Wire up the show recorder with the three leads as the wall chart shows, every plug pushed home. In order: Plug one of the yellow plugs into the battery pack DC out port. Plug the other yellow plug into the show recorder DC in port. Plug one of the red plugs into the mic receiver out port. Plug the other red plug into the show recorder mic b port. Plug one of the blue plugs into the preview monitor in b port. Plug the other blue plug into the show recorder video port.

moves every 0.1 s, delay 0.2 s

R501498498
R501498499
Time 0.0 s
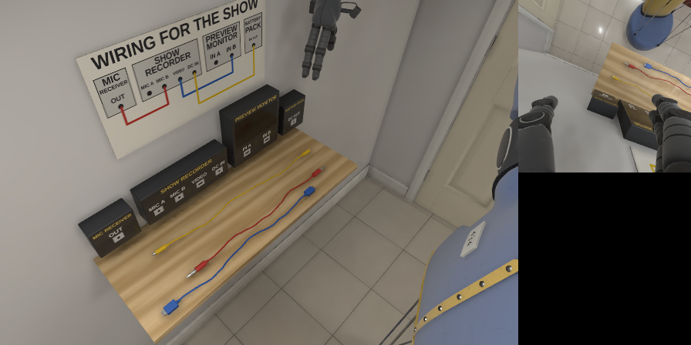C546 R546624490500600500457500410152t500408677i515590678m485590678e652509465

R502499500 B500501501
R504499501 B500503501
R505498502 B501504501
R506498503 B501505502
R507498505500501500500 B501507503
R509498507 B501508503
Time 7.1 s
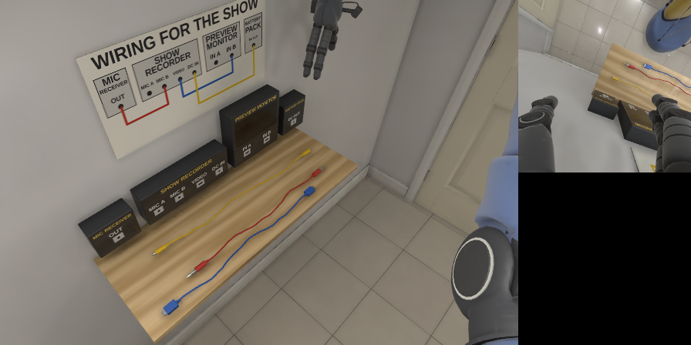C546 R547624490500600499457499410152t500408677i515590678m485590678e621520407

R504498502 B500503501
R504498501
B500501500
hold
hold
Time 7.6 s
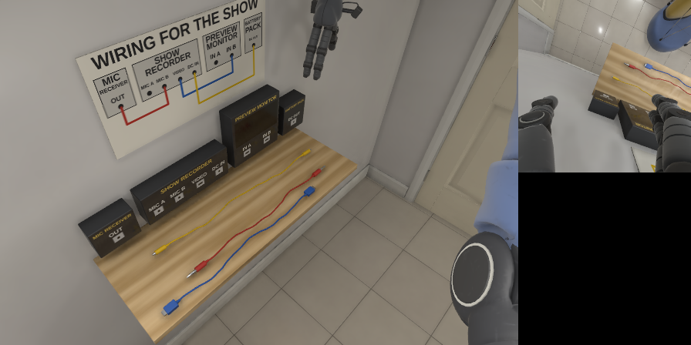C546 R547625491500600500456500410152t500408677i515590678m485590678e621521406

hold
hold
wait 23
R502499497500502500500t500506500i500494500m500494500e497501502
R503499495501504501500t500512500i500488500m500488500e499499500
R503499494501506501500t500511500i500489500m500489500e500498498
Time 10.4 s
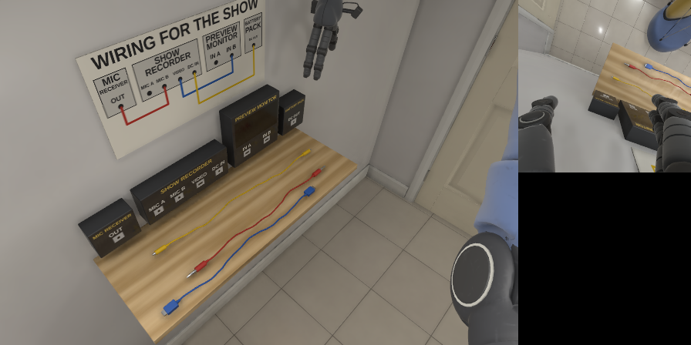C546 R548625490500600500455500411152t500410677i515589678m485589678e621520406

R504499493501506501500t500509499i500490499m500490499e500498498
R503499493501506501500t500507499i500490499m500490499
R503500493500507501500t500506500i500489500m500489500
R504501494500507501500t500506500i500488500m500488500
R504501494501508501500t500507500i500488500m500488500
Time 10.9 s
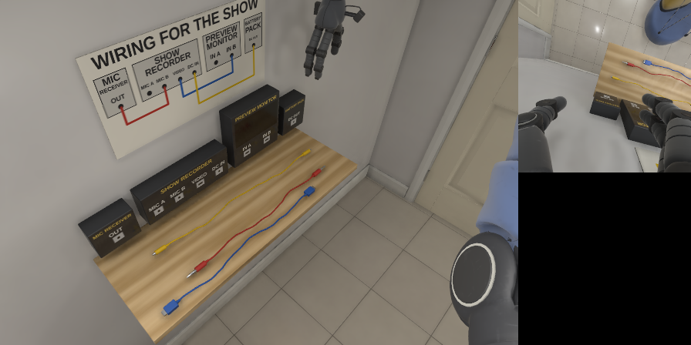C546 R549625488499600501445500416122t500425677i515570678m485570678e624519403

R504501492501509501500t500508500i500488500m500488500
R504502491501509501500t500508500i500488500m500488500
R504503491501510501500t500508500i500488500m500488500
R504504490501511501500t500509500i500488495m500488495
R504505490501512501500t500509500i500488490m500488490
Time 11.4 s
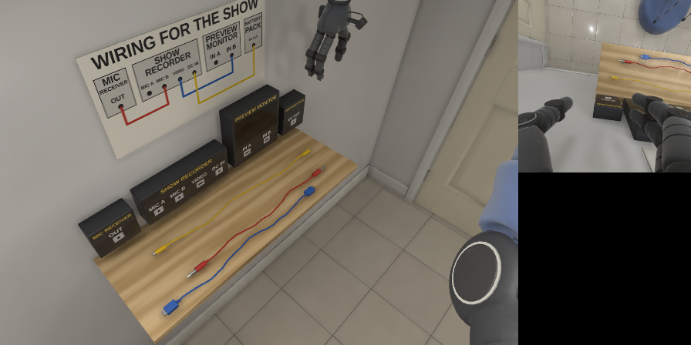C546 R550627485497600503432501426093t500437677i515552678m485552678e631522403

R504506490501513501500t500510500i500487483m500487483
R503507490501514501500t500509500i500488487m500488487
R503508490501514501500t500512493i500489492m500489492
R502509490502515501500t500512488i500490498m500490498
R502510490502516501500t500512484i500494499m500494499e506504500
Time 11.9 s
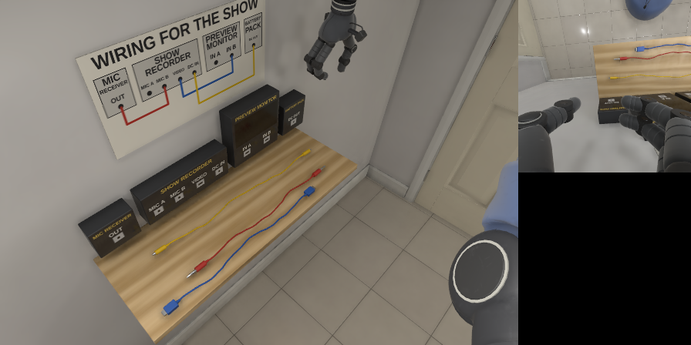C546 R552632480497600506416501445057t500452675i515532661m485532661e639527403

R502512490502516501500t500512488i500495500m500495500e501497497
R501513490502516502500t500509493e502501500
R501515489502517502500t500507498
R501517490502517501500t500506500
R500519492502517501500t500505500
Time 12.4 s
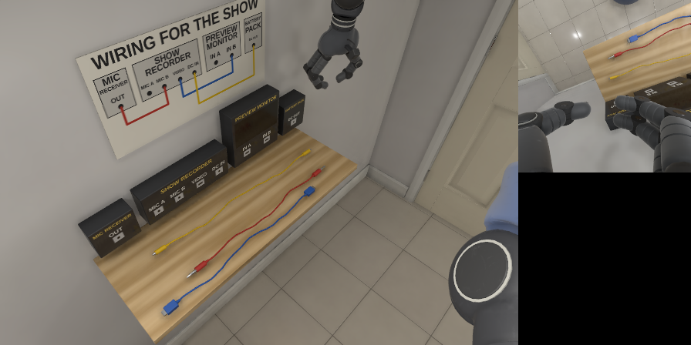C546 R552639476497599511404500473032t500469658i515524660m485524660e642528402

R498519493502517501500t500504499i500499499m500499499
R497519492502517500500t500504499i500497499m500497499
R498520492502517500500t500500499i500499500m500499500
R498520493502516500500t500500501i500501501m500501501
R498521494502516500500
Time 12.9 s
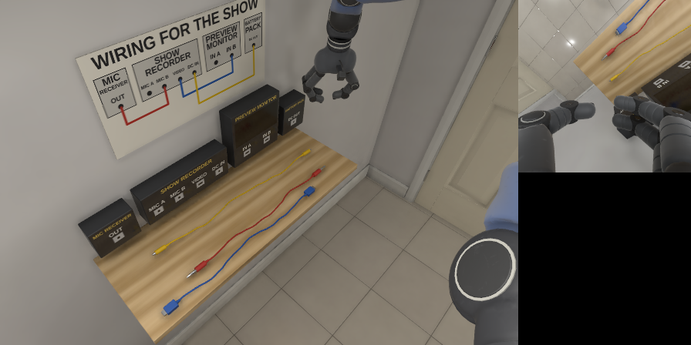C546 R551650472500599515400500505024t500476658i515522660m485522660e643535407

R497521494502515500500i500501500m500501500
R495522494502515499500
R495522495502514499500
R495523496502513499500e486515515
R495523497502512499500e481507512
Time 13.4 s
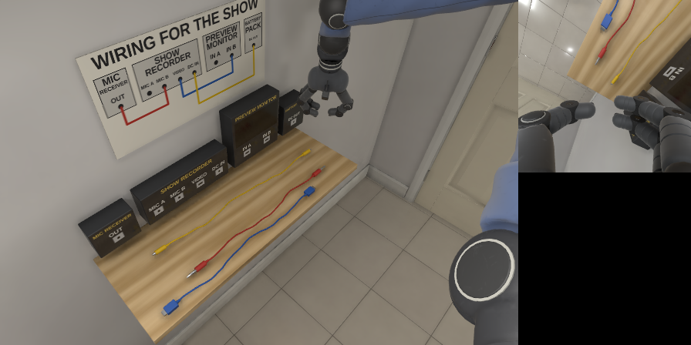C546 R549663470506598517405500532026t500475659i515523660m485523660e638542414

R493523497501512499500e476500510
R492522498502511500500e479507512
R494522499502510500500e485516514
R494521500501509500500
R494521500501508499500
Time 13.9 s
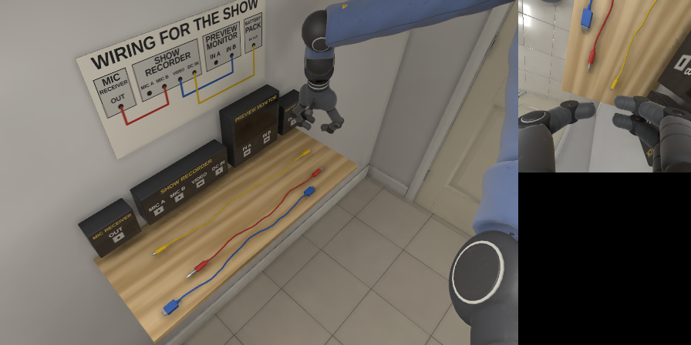C546 R545676470511598518414500552026t500475659i515523660m485523660e629545419

R494518501502507499500
R495517500502506500500
R495515500501506500500e485510508
R496515500501506499500e480501506
R495514500501505499500e482505507
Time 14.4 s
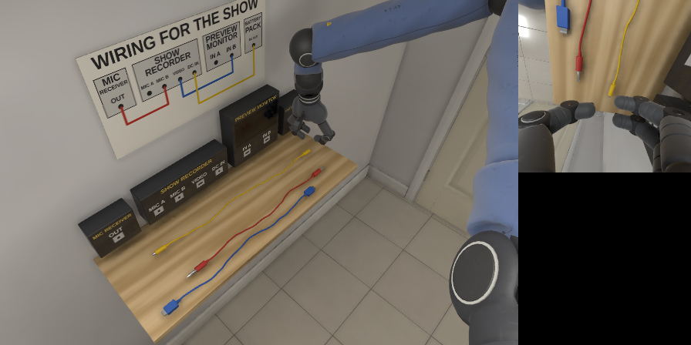C546 R542687471515597518422500563026t500475659i515523660m485523660e622553425

R495513500501504500500
R496511500501504500500
R497510500501504500500
R497509500501504500500e491511506
R496508500501503500500e489506505
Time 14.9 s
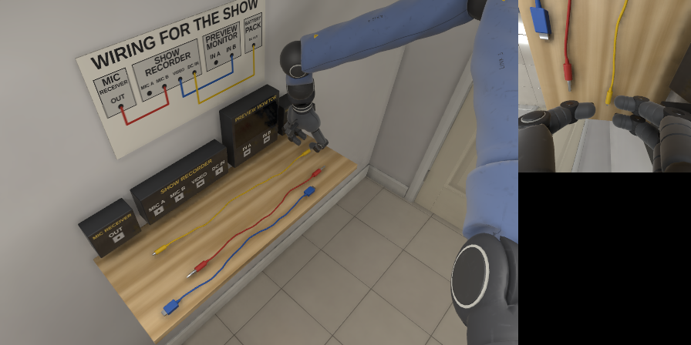C546 R540694472518597518428500569026t500475659i515523660m485523660e616558429

R498505499e492504503
hold
hold
hold
hold
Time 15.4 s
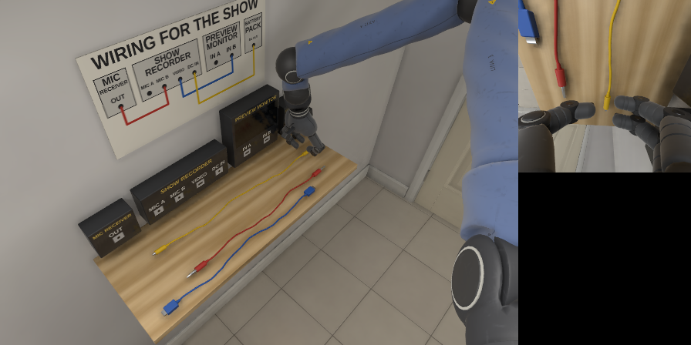C546 R539697472518597518430500571026t500475659i515523660m485523660e613558429

hold
R500497498
hold
R501497498
hold
hold
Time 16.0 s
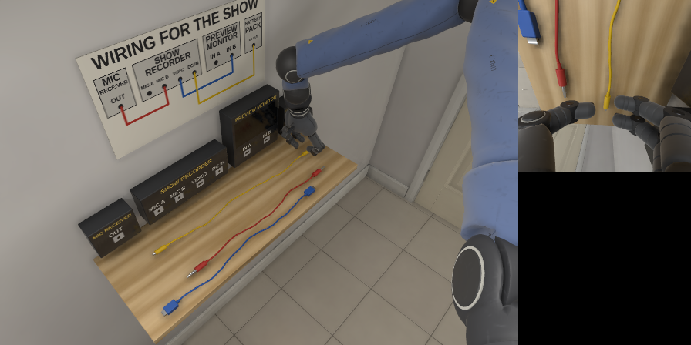C546 R539697472518597518430500571026t500475659i515523660m485523660e613558429

hold
Rt500510505m500493503
hold
Rt500511504m500492503
Rt500508501m500492502
Rt500505501m500492502
Rt500502501m500492502
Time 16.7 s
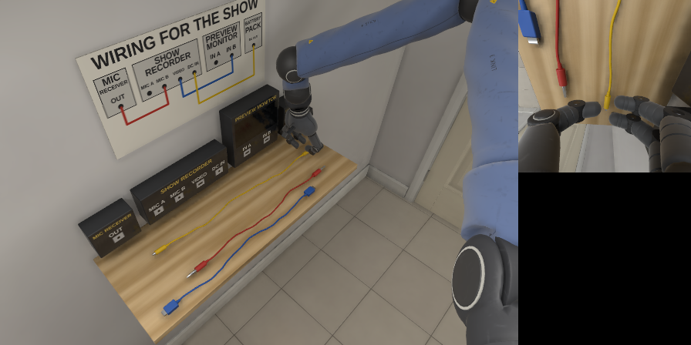C546 R539697472518597518430500571012t500486664i515523660m485516663e613558429

Rt500500502m500496503
Rm500500504
Rt500499502m500503504
Rm500504504
Rm500504504
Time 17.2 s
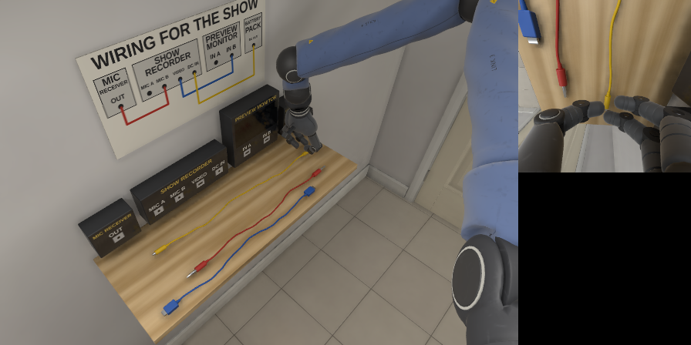C546 R539697472518597518430500571007t500488667i515523660m485511670e613558429

Rt500500501m500504504
Rt500494501m500504504
Rm500512505
Rm500511504
Rt500499500
hold
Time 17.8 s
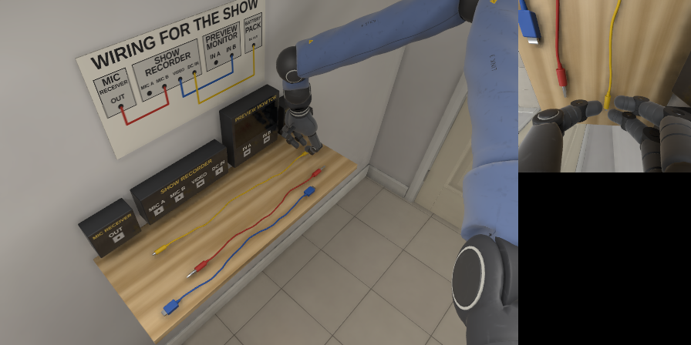C546 R539697472518597518430500571017t500483668i515523660m485521677e613558429

hold
Rt500498502
Rt500496504
Rt500494505
Rt500494505
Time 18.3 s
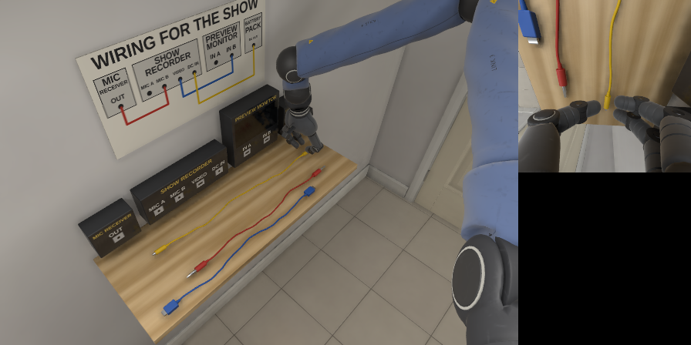C546 R539697472518597518430500571029t500474676i515523660m485526678e613558429

Rt500494504
Rt500496503
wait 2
R500499499500497499500
R501499499499493498500
R501500500498490497500
R501501501498487496500
R502502501498484495500
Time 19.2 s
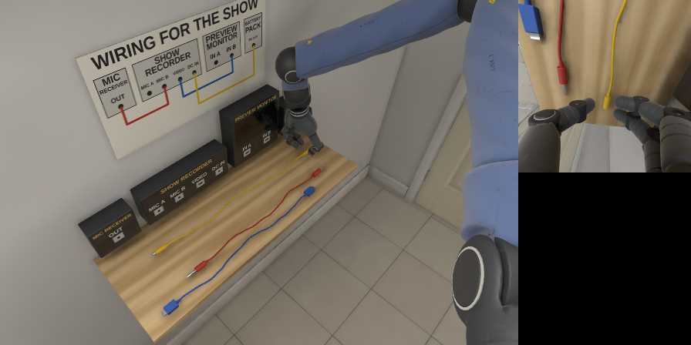C546 R539697472519596518424503564030t500472677i515523660m485526678e612558429

R502503501498483495500
R501504501498485495500
R501505501499488496500
R501506501499492497500
R501506499
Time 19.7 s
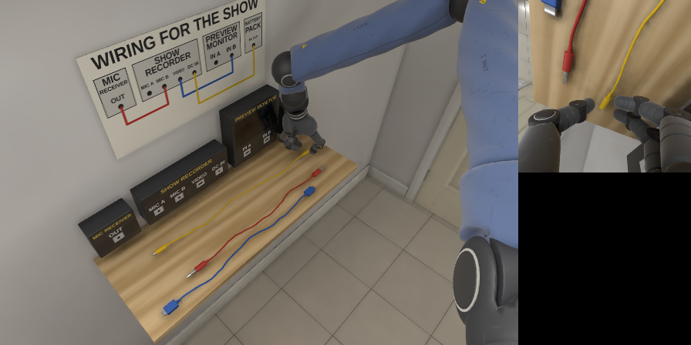C546 R539700473523595520410512541030t500472677i515523660m485526678e608558430

R501506499500499500500
R501505499
R501503499
R501502498
hold
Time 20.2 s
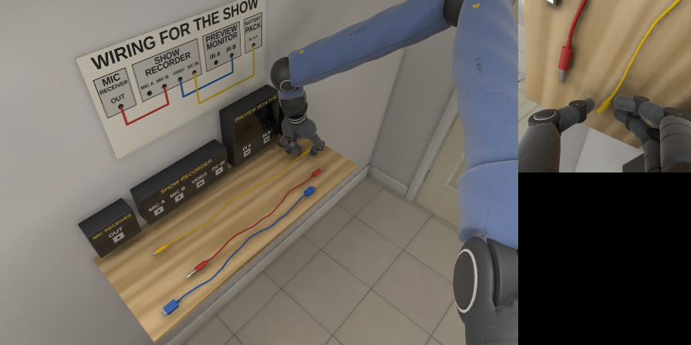C546 R539704474523595521409514538030t500472677i515523660m485526678e607561431

hold
Rm500501500
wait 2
R501498499501500499500
R501499499
R500500498501500498500
R500500498502499497500e489506504
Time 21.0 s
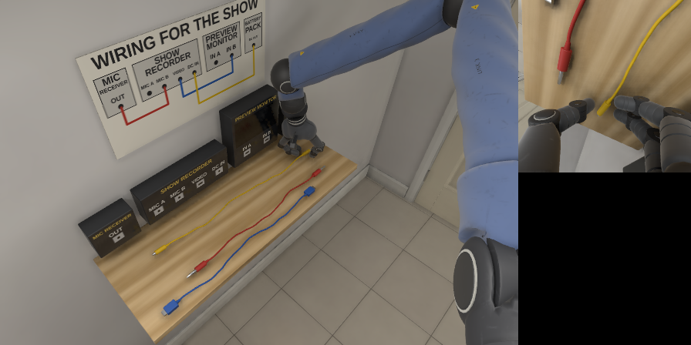C546 R539704474523595521409514538030t500472677i515523660m485527678e606562432

R500500498503499497500m500500501e485502503
R500500498503500497500e482497501
R500501498502500497500e482495500
Rm500502502e485497500
R501501499500500499500m500503502
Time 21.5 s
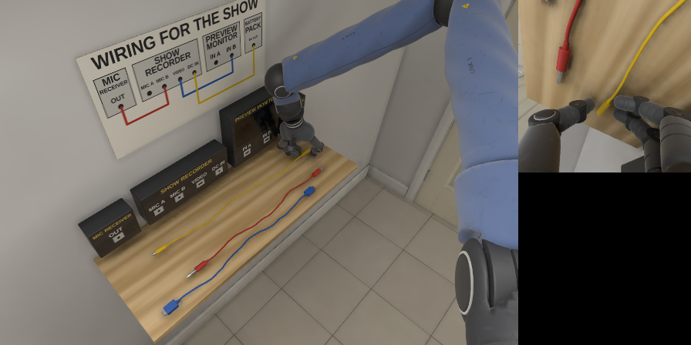C546 R539704473528593525409517538030t500472677i515523660m485526678e599559432

Rm500505502
Rm500506502
Rm500508501
Rt500508500m500502501
Rm500492501
hold
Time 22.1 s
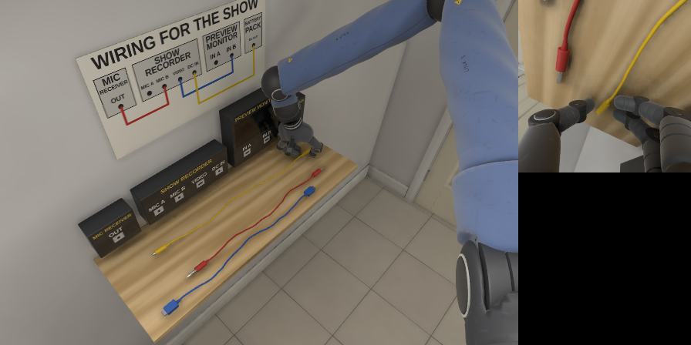C546 R539704473529592526409518538029t500472677i515523660m485525678e597558431

Rm500492502
Rm500491501
Rm500494500
Rm500498499
Rm500505498
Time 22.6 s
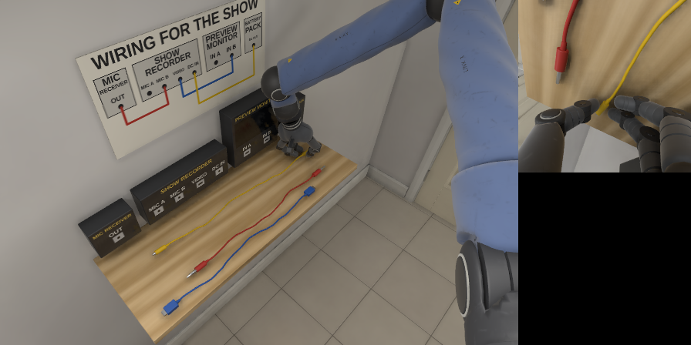C546 R539705474529592526409518538016t500480677i515523660m485514679e597558432

Rm500508499
Rm500509499
Rt500499500m500505500
Rm500504502
Rm500502503
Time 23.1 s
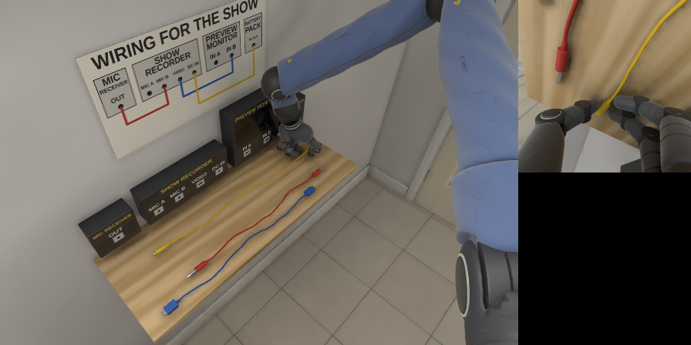C546 R539705473529592526409518538018t500480677i515523660m485519677e597558432

Rm500499502
Rm500498502
R502500498m500499502
R503501498
Rm500501501
Rm500503500
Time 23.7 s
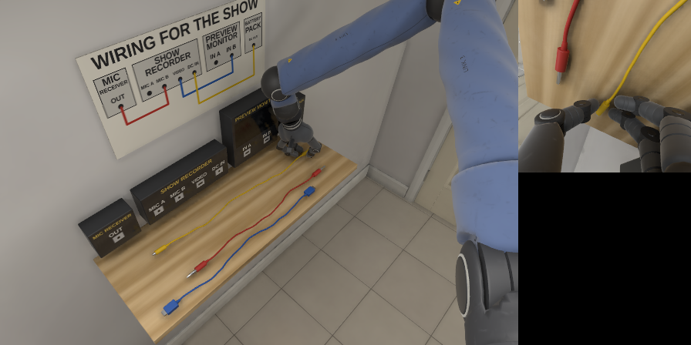C546 R539704473529592526409518538018t500479677i515523660m485517679e597558431

Rm500504500
Rm500505499
Rm500506500
Rt500513498m500504500
Rt500520494m500486496
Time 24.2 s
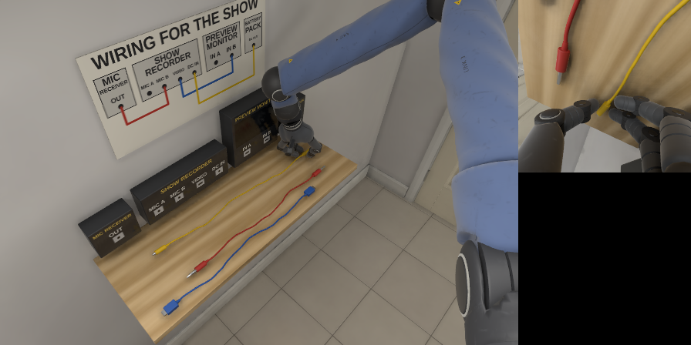C546 R539705473529592526409518538019t500480676i515523660m485519677e598558432

Rm500483494
Rt500512494m500485494
Rt500506496m500492496
Rt500506497m501492497
Rm501493497
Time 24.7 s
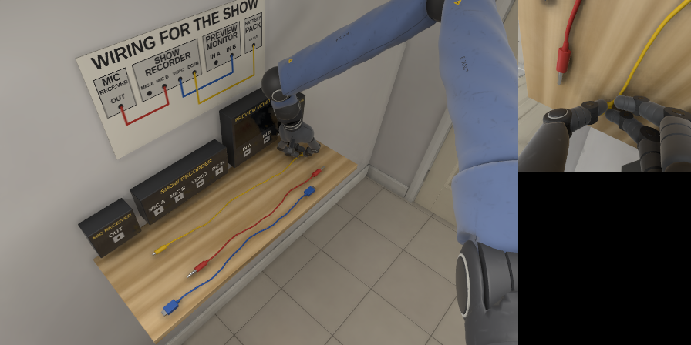C546 R539705473529592526409518538002t500493673i515523660m485512675e597558432

Rt500505498m501493497
Rm501493497
Rm501493497
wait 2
R501497499
R501495499
R501493498
